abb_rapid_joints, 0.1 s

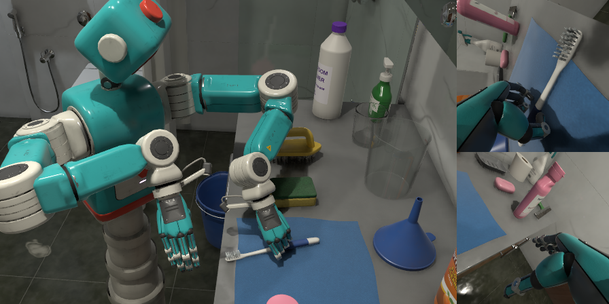R joints 113 33 -90 116 -112 97 -69, 369 -57 113, 9 15 -99, 89 -46 1, 63, tips 10 -8 81, 14 69 82, 3 70 83, -8 70 80, -19 69 68. L joints 108 46 -114 115 49 -59 54, 396 119 4, 13 26 -96, -90 43 0, 13, tips 11 -15 72, 11 -47 73, 4 -29 49, -7 -26 44, -14 -26 39. Torso joints 324. Camera 789 -336 654, -62 53 -58, 65 76 1
T_ROB_R: MoveAbsJ [112.6,32.7,-89.6,116.2,-111.8,97.1,-69.1], vmax, fine, tool0;
T_ROB_R: g_MoveTo 63.4;
T_ROB_R: Set_thumb [9.8,-7.6,81.3];
T_ROB_R: Set_index [13.9,69.4,82.1];
T_ROB_R: Set_middle [2.6,69.9,82.7];
T_ROB_R: Set_ring [-8.3,70.1,80.3];
T_ROB_R: Set_little [-18.6,68.6,67.6];
T_ROB_L: MoveAbsJ [107.8,46.3,-114.1,115.4,49.0,-59.1,54.2], vmax, fine, tool0;
T_ROB_L: g_MoveTo 12.7;
T_ROB_L: Set_thumb [10.7,-15.1,72.2];
T_ROB_L: Set_index [11.2,-46.7,72.9];
T_ROB_L: Set_middle [4.0,-28.6,49.2];
T_ROB_L: Set_ring [-6.6,-26.3,43.9];
T_ROB_L: Set_little [-14.3,-25.7,38.9];
Set_torso [324.4];

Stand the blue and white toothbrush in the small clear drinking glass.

T_ROB_L: MoveAbsJ [107.5,46.4,-114.1,115.4,48.7,-59.0,54.3], vmax, fine, tool0;
T_ROB_L: g_MoveTo 10.9;
T_ROB_L: Set_thumb [10.6,-18.1,72.2];
T_ROB_L: Set_index [11.2,-44.3,72.9];
T_ROB_L: Set_middle [4.6,-28.4,48.9];
T_ROB_L: Set_ring [-6.7,-26.4,44.2];
T_ROB_L: Set_little [-14.0,-25.7,39.3];
